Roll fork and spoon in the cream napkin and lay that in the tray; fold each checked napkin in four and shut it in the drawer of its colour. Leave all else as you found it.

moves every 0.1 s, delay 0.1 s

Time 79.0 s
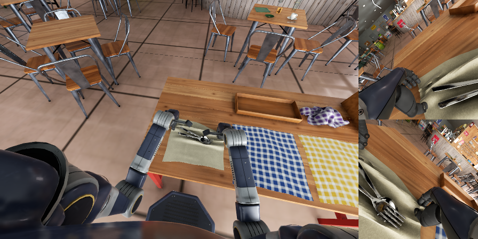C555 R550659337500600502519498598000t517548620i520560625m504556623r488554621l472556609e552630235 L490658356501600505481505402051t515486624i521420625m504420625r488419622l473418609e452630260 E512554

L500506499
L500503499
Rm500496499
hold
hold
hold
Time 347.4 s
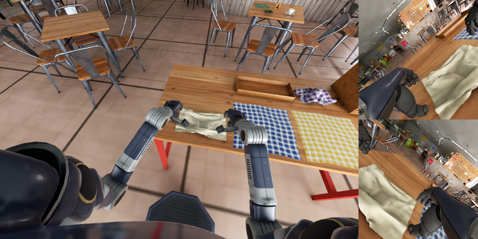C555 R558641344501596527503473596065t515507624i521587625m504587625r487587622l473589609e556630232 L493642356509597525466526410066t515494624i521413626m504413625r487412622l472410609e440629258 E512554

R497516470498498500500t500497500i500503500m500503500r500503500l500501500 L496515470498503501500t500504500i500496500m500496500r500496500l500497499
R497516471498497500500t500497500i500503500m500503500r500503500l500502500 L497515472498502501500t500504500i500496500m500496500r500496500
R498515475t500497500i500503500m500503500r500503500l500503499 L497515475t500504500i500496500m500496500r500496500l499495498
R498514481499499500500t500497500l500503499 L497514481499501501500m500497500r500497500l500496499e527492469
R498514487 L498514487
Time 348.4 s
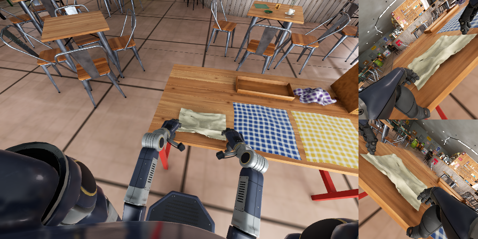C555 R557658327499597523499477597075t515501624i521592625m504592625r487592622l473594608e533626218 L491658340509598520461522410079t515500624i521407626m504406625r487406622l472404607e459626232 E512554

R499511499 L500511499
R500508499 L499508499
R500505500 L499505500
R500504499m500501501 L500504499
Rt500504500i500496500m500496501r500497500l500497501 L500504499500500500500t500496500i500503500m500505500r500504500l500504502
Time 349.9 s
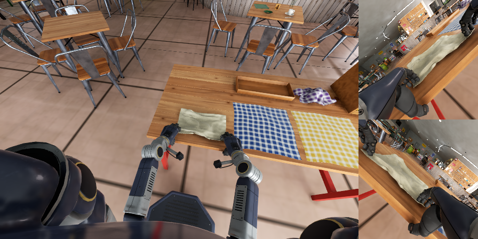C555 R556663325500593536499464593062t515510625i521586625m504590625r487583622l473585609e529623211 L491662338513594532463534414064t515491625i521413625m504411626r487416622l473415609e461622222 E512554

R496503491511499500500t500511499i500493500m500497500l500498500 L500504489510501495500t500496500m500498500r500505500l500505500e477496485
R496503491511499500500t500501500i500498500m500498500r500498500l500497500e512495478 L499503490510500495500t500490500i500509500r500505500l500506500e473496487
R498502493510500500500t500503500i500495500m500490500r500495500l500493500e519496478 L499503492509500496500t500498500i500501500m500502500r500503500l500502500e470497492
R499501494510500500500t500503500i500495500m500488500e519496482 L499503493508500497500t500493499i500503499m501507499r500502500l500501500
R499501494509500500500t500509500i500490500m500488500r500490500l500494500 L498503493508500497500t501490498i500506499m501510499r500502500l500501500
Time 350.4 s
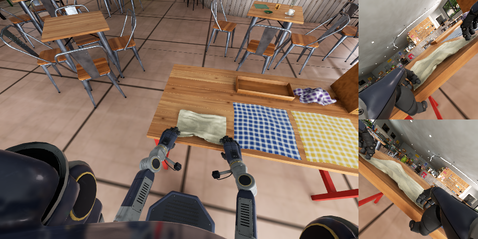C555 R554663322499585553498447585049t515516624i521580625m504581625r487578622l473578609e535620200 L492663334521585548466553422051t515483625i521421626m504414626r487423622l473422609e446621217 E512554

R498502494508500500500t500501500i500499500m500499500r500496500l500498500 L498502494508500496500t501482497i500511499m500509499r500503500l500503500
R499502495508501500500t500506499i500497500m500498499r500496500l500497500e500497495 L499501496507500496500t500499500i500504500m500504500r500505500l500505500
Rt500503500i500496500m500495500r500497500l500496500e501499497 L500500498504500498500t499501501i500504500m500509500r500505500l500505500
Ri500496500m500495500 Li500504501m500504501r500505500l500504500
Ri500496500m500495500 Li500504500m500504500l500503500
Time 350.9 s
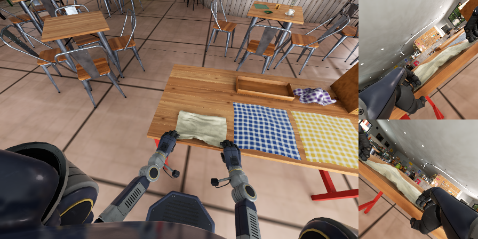C555 R554663320499578563499437578035t515524624i521574625m504575625r487571622l472572609e537619197 L491663332525578558469563429034t515475624i521427625m504426625r487429622l473427609e430620221 E512554

Ri500499500m500499500r500498500l500498500 Lt500502500i500501500m500502500r500502500l500502500
Rt500508498i500495499m500497499r500498500 Lt501493499i500505499m500503499r500503500l500504500
R500502499500500500500t500502500i500495500m500494500 L500502499500500500500t501488498i500507499m500504499l500503500
R500502498502500500500 L500502498502500500500t500499501i500505500m500505500r500501500l500501500
R500502497503500500500t500499501r500498500l500498500 L500502497503500499500t499502501i500505500m500505500r500501500l500501500
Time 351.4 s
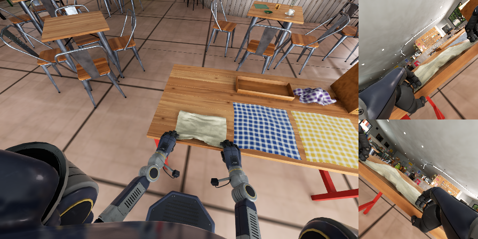C555 R554663320499577564499436577029t515528624i521571625m504573626r487568622l472570609e535619197 L491663332525577559470564429023t516468623i521430625m504429625r487433622l473431609e428620222 E512554

R499502497503500500500t500498500m500498499r500498500l500497500 L500502496503500498500i499500500m500505500
R499502497504500500500t500504499i500496499m500496498r500497500l500497500 L501502496504500498500t500499501i500499500m500506500r500503500l500502500
R499501497505500501500t500502500i500494500m500493499 L501501496504501498500t500498499i500503499m500501499r500504500l500504500
R499500497505500501500t500503501m500494500r500497500l500497500 L501501496504501498500t501492498i500507499m500503499e487498508
R499500497505500500500t500502501i500494500m500495500r500498500l500498500 L500500496504500498500t500498500i500506500m500506499l500502500
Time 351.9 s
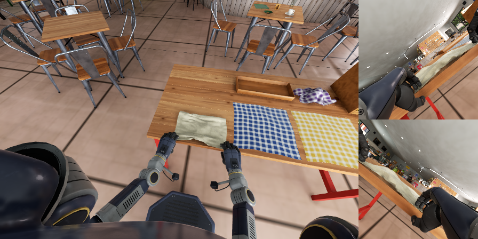C555 R554663319499571570499430571024t515529624i521568626m504569626r487564622l472567609e529618199 L491663331528571564472570435023t515470624i521432625m504432626r487436622l473434609e422619225 E512554

R499500497504500500500t500504500i500493499m500494499r500497500l500497500 L501499497504500499500t500498501m500505500r500502500l500502500
R499499498503500500500m500494499 L501499498503500499500i500505500m500505500r500502500
R499499499502500500500t500505498m500498499r500496500l500496500 L501499498502500499500t500497500i500506500m500505500r500504500l500504500
R499498499502500500500t499500500i500498500m500499500r500499500l500498500e502500499 L500498498502500499500i500506500m500506500r500503500l500503500
R499498499502500501500t500503500i500494500m500495500r500496500l500496500e503500498 L500498498502500499500t500496499i500503499m500501499r500504500l500504500
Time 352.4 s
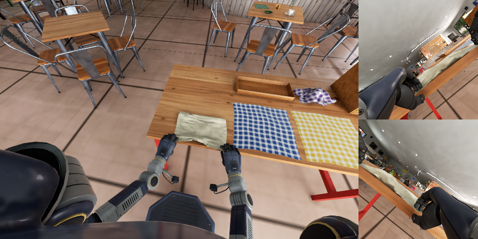C555 R553662318500567575499425567013t515534624i521563626m504563625r487560622l472562609e527617199 L491662330530566569474575439013t515466624i521438626m504438626r487440622l473438609e420619227 E512554

R499497499502500500500m500496500e501500499 L500498499t499500500i500503499m500502499r500502500
R500497499502500500500t500504500i500494500m500495500r500495500l500495500 L501498499501500500500t500497500i500507499m500506499r500505500l500505500
R499498499t500504500i500493499m500495500r500494500l500495500 L501497499i500504500m500504500r500505500l500505500
R500498500501500500500i500493499m500495500r500494500l501495500 L500498499501500499500t500496500i500505500m500504500r500505500l500505500
R500499500t500504500i500493499m500495500r500494500l501495500 Lt500496500i500505500m500504500r500506500l500505500
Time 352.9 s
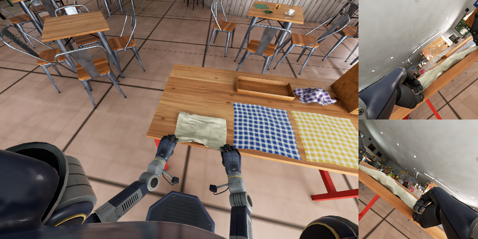C555 R553661318499564576499424564003t515538624i521556626m504556625r487554622l472556609e527617199 L491661330530565570474576441003t515462624i521445625m504444625r487446622l473444609e419619227 E512554

Rt500504500i500494499m500495500r500494500l500495500 Lt500496500i500505500r500506500l500505500
Rt500504500i500494499m500495500l500495500 Lt500496500i500506499m500505500l500505500
Rt500506500i500493498m500494499 Lt500495500i500507498m500505500r500501499
Rt500507500m500493499 Lt500494500m500506500
Ri499497499m501498499 Lt500495499i499503499m500507499
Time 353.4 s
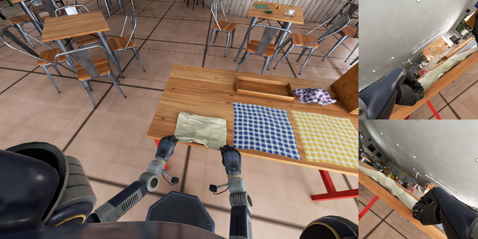C555 R553660318499564577499423564000t515540626i522552626m503552627r487547622l472549609e527617199 L491660330531564571475577441000t515460625i522448626m504447626r487452622l472451609e419619227 E512554

Rt501509497i499494498m501495498 Lt501489496i499507498m501504498
Rt501513496i499491497m501493497r500499499 Lt502481493i498511496m501506496r501501500
Lt503476490i498515494m501508495r501502499
Rt501512496
Ri498492497
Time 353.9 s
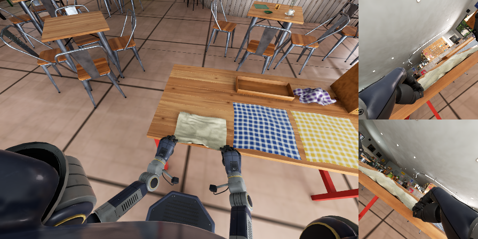C555 R553660318499564577499423564000t514541626i523551626m503552627r487546621l472549609e527617199 L491660330531564571475577441000t514458625i519448626m503448626r488453621l473451609e419619227 E512554

hold
R500501499 L500501499r500499500
R500499499 L500498499
R500496498t502513496m501493497 L500495498
R500493497t502514496i499491497m501493497 L500492498
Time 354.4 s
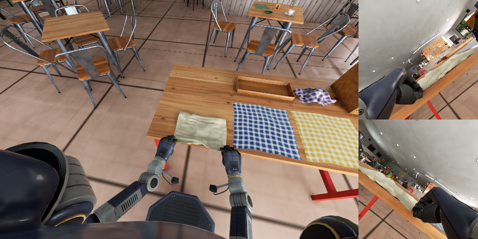C555 R553660318499564577499423564000t514541626i522551626m503551627r487546621l472549609e527617198 L491660329531564570475577441000t512458625i517448626m503449626r488452620l473451609e419618226 E512554

R500490499t502515495m501493497 L500490499499500501500
R500489501498500500500t502517495i498490496 L500488501
R501487503496499500500t502518494r501499500 L500487503497500501500
R502485504495499500500t503519493i498490496m501492496 L500486505495500502500
R503484505495500500500t503521493i499489496 L500485505495500503500
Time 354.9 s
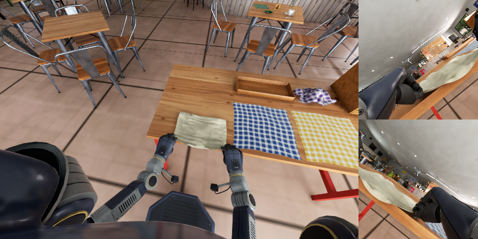C555 R553654318499567574499426567000t513541626i521550625m504550627r488546621l472549609e531616195 L491654330529567568474574438000t512458625i517448626m503449626r488452620l473451609e422618221 E512554

R504485505494501500500 L501485505495500502500
R503488504494500500500t503523492i499488495 L500486505495500502500
R502490504496500500500t503524491m501491495e537502494 L500489504496500502500
R502492503t503525490i498487494e528501497 L500493503
Rt503526490i497486494m501490495r500499499e512501499 L500496501499500500500
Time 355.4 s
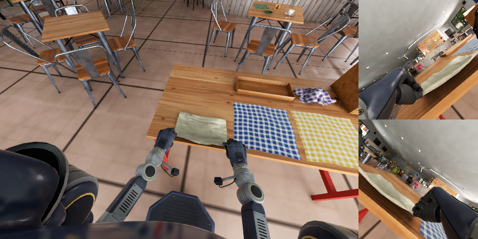C555 R554648321499574568499432574000t514542626i522550626m504551627r488545621l472549609e547617192 L491648333526574562471567432000t512458625i517448626m503449626r488452620l473451609e435618215 E512554

R500499500e501501500 L500499500
Rt504525490e499500500
Re499500500
Re500500500
Re500500500
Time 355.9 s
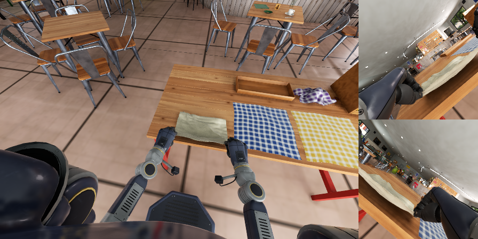C555 R555647321499574567499433574000t512542625i517550625m503551627r488544620l472549609e547617191 L491647333526574561471567432000t512458625i517448626m503449626r488452620l473451609e437618214 E512554

Re500500500
Re500500500
Re500500500 L500500500
Re500500500
Re500500500
Re500500500
Re500500500
Re500500500
Re500500500
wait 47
R499492503e482502506 L500494503e507501500
R500487506498500500500e467504513 L501488507499500501500e516503500
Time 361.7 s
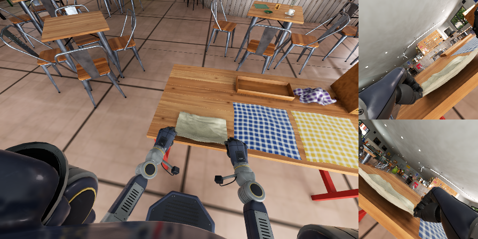C555 R554646321499574568499432574000t512542625i517550625m503551627r488544620l472549609e544617192 L491646333526574561471567432000t512458625i517448626m503449626r488452620l473451609e438618215 E512554

R502485508497501500500e473505515 L501485509497500501500e524503501
R502484508497500500500e486505514 L501483509
R502481509497500500500e489506516 L503480510498500501500
R503479511497501500500e490508519 L503479510497500501500
R503479512497501500500e493509522 L502479512497499501500
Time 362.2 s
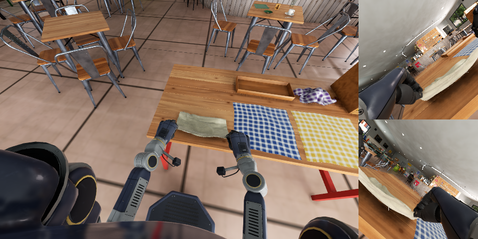C555 R555636326500577563500437577000t512542626i517550625m503551627r488544620l472549609e534621201 L492637339525578558470563428000t512458625i517448626m503449626r488452620l473451609e451620217 E512554

R503480513496500500500e498509523 L503479514497499501500
R503481514496500500500 L503480515497500501500
R503483515497501500500 L503482515498500501500
R503484516498501500500 L503483516498500501500
R503483518498500500500 L504484518498499501500
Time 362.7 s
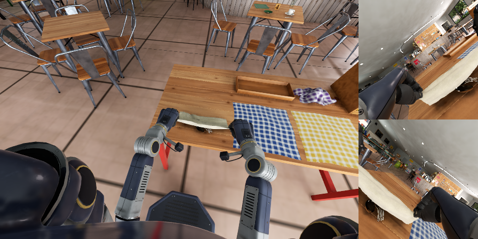C555 R557627334500581558501442581000t512542626i517550625m503551627r488544620l472549609e537626214 L494627347522581554469558425000t512458625i517448626m503449626r488452620l473451609e455626229 E512554

R504483521497500500500 L505484521497499501500
R505484523497501500500 L505484524497499501500
R505485526497501500500 L505485526498500501500
R505485527497501500500 L506486527498500501500
R505486527498500500500 L507487527497500501500
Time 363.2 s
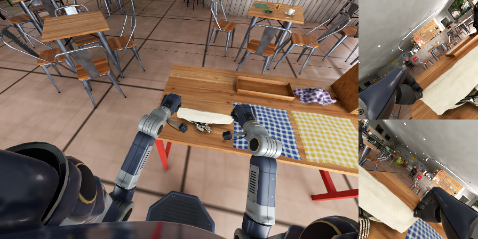C555 R560619348501585553502447585000t512542626i517550625m503551627r488544620l472549609e554630232 L496619360520584550468553422000t512458625i517448626m503449626r488452620l473451609e441629258 E512554

R505489527498500500500 L506488528497499501500t505477491
R505492527498500500500 L506491527e485487546
R506494527498500500500 L506494526499500500500e490487539
R505496526498500500500 L505497526498500501500
R505499526498501500500 L505499526498500501500
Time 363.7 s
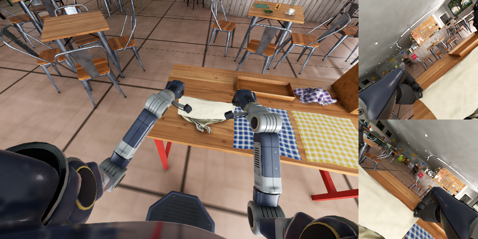C555 R563615363501587549502451587000t512542626i517550625m503551627r488544620l472549609e567626250 L499616376518587546468549419000t512458625i517448626m503449626r488452620l473451609e434623282 E512554

R505501528498500500500 L506500527498500500500
R505502529498500500500 L506501528498500500500
R506502528 L506502528
R506502527499500500500 L505502527499500501500
R506502525498500500500 L505502525499500501500
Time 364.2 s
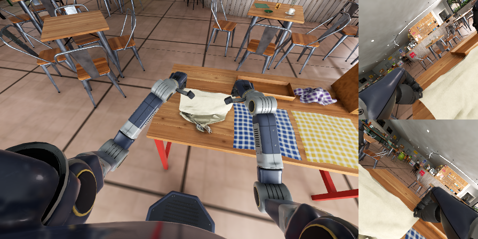C555 R566617378501589546502454589000t512542626i517550625m503551627r488544620l472549609e573620263 L502617391516589542468545417000t512458625i517448626m503449626r488452620l473451609e435615296 E512554

R505501522 L504501522499500500500
R504501517 L503501518499500500500
R502501512500500500500 L502500513
R501500506 L501499506
hold
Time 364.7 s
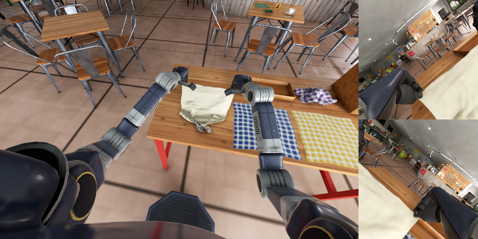C555 R567618387501590544502456590000t512542626i517550625m503551627r488544620l472549609e574615270 L504618400516590541467544416000t512458625i517448626m503449626r488452620l473451609e437610302 E512554

hold
hold
hold
hold
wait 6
R501499505 L501499505
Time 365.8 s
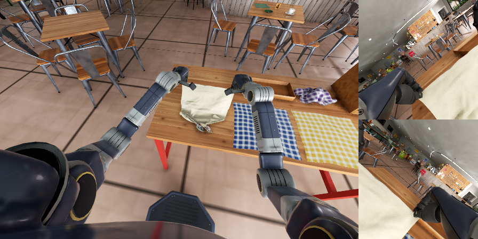C555 R568618387501590544502456590000t512542626i517550625m503551627r488544620l472549609e574616270 L504618400516590541467544416000t512458625i517448626m503449626r488452620l473451609e437610302 E512554

R503498511501500500500e505491509 L502498510501500500500e501491509
R503497515502500500500 L503497515502500499500
R504497517502500500500 L504498517502500499500
R504496519502500500500 L505497519502500499500
R505495520503500500500 L504496520503500499500
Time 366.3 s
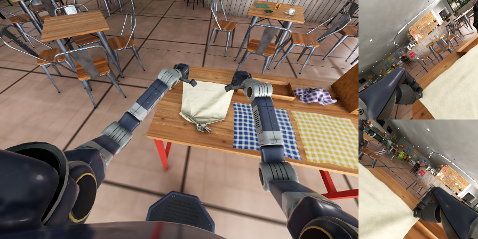C555 R569617396501589546502454589000t512542626i517550625m503551627r488544620l472549609e576611276 L506617409517589543468546417000t512458625i517448626m503449626r488452620l473451609e439605307 E512554

R504496521503500500500 L504496521503500499500
R505496521503500499500 L504496521503500499500
R504495519503500499500 L504496520503500499500
R503495518503500500500 L503496518503500499500
R503496515503500500500 L503495515503500499500
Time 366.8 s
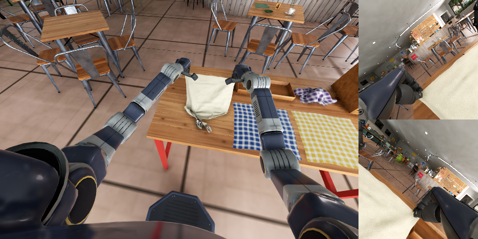C555 R572615408501586551502449586000t512542626i517550625m503551627r488544620l472549609e576604283 L508616421519586547468551420000t512458625i517448626m503449626r488452620l473451609e444599313 E512554

R503495513503500500500 L502494513503500499500
R503494511503501500500 L502493510502500499500
R502492509 L501492509502500499500
R501490508502500500500 L502491508502500499500
R501488508 L502489508502500499500
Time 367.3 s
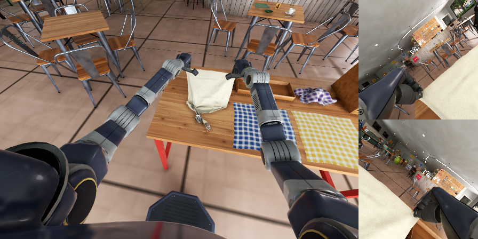C555 R573612415501584554502446584000t512542626i517550625m503551627r488544620l472549609e576599288 L510612427520584550469554422000t512458625i517448626m503450626r488452620l473451609e447594316 E512554

R501488507502500500500 L502488508502500499500
R501487507503500500500 L501487507502500499500
R501487506 L501487506502500500500
R501487505502500499500 L501486505502500500500
R501488504 L502487504
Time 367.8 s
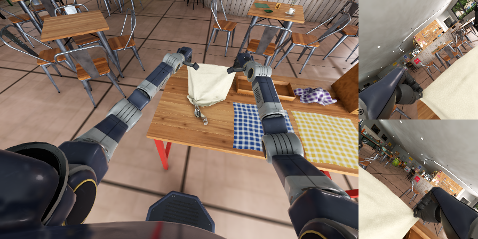C555 R574606419501582557502443582000t512542626i517550625m503551627r488544620l472549609e575594291 L511606432521582553470557424000t512458625i518448626m503450626r488452620l473451609e449589319 E512554

R501489504502500500500 L501489504501499499500
R500491503 L500491503
R500494502 L500494501501500500500
R500495501 L500496500
hold
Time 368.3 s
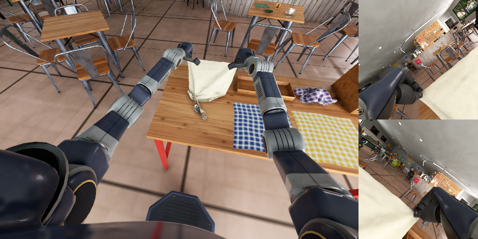C555 R575602422501581559502441581000t512542626i517550625m503551627r488544620l472549609e575591293 L511602434521581554470558424000t512458625i518448626m503450626r488452620l473451609e450586320 E512554

hold
hold
hold
hold
R499498497 L499499497
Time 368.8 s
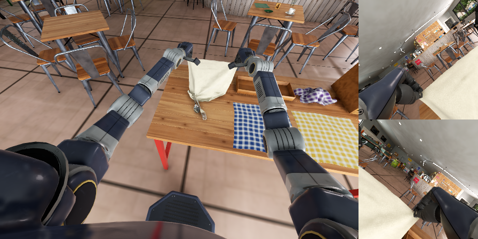C555 R575602422501581559502441581000t512542626i517550625m503551627r488544620l472549609e575591293 L511602434521581554470558424000t512458625i518448626m503450626r488452620l473451609e450586320 E512554

hold
L500498497
hold
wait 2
R499499498
L499499498
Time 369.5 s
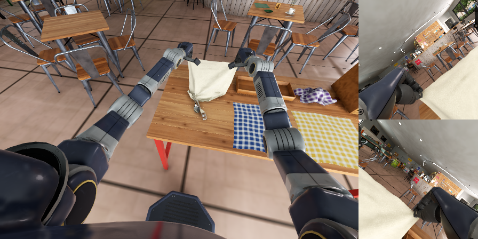C555 R574602421501581559502441581000t512542626i517550625m503551627r488544620l472549609e575591293 L511602434521581554470558424000t512458625i518448626m503450626r488452620l473451609e450586320 E512554

hold
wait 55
R500497498 L500497499501500500500
R500494499501500500500 L500494499
R500491499 L500492499501500499500
R499491498501500500500 L499491498
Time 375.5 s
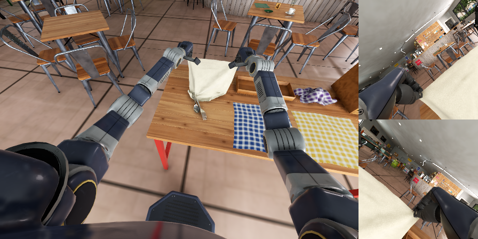C555 R575600421501581559502441581000t512542626i517550625m503551627r488544620l472549609e575591293 L511600434522581555471559425000t512458625i518448626m503449626r488452620l473451609e450586320 E512554

R499490498502500500500 L499490498501500499500
R499490499 L500489499
R500490499501500500500 L500489499501500500500
R500489499501500500500 L500490498502500500500e498494503
R500488499502500500500 L499489499e498494503
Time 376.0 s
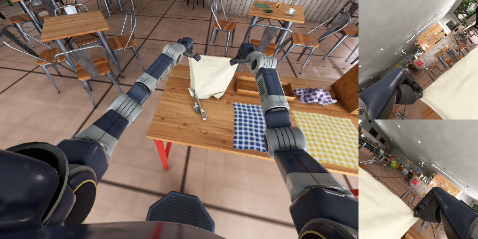C555 R575595422501579561502439579000t512542626i517550625m503551627r488544620l472549609e576590294 L511595434522579557471561426000t512458625i518448626m503450626r488452620l473451609e449585321 E512554

R499488499 L499488499501500499500
R499488499 L500488499501500499500
R499488499501500500500 L500489499
R499490499502500500500 L500490498502500500500
R499490499 L500490498
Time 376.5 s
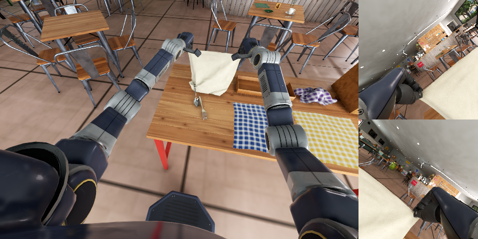C555 R575589422501578563502437578000t512542626i517550625m503551627r488544620l472549609e576588295 L511589435523578559472563428000t512458625i518448626m503450626r488452620l473451609e449583322 E512554

R499491499501500499500 L499492499
R499492498501500499500 L499492499501500499500
R499494498501500500500 L500494499
R500495498 L500495499
L500496498
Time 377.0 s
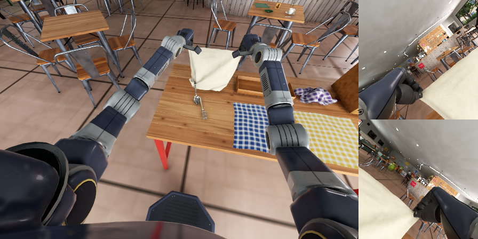C555 R575585422501577564502436577000t512542626i517550625m503551627r488544620l472549609e576587295 L511585435523577560472564428000t512458625i518448626m503450626r488452620l473451609e449582322 E512554

R500498499
hold
hold
hold
hold
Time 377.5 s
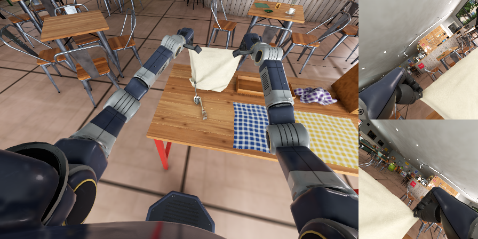C555 R575585422501577564502436577000t512542626i517550625m503551627r488544620l472549609e576587295 L511585435523577560472564428000t512458625i518448626m503450626r488452620l473451609e449582322 E512554

hold
R499499498
hold
hold
hold
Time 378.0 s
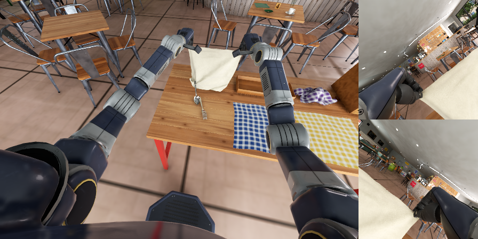C555 R575585422501577564502436577000t512542626i517550625m503551627r488544620l472549609e576587295 L511585435523577560472564428000t512458625i518448626m503450626r488452620l473451609e449582322 E512554

hold
hold
hold
hold
hold
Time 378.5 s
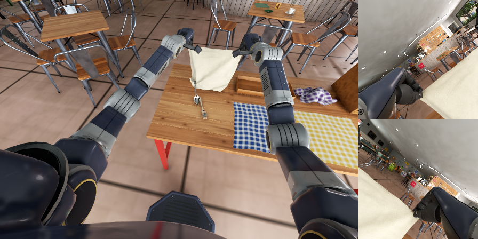C555 R575585422501577564502436577000t512542626i517550625m503551627r488544620l472549609e576587295 L511585435523577560472564428000t512458625i518448626m503450626r488452620l473451609e449582322 E512554

hold
hold
hold
hold
hold
